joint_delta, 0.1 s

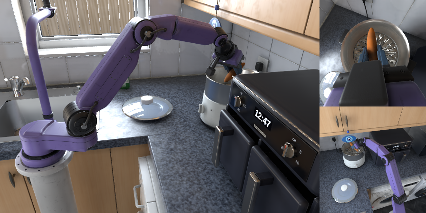R joints 17 -34 37 68 24 35 -34, 694 182 231, 57 41 -71, 59 -81 0, 28. Camera 231 -672 566, 17 87 -47, 98 -19 0

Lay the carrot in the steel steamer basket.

R464542562413466608488490
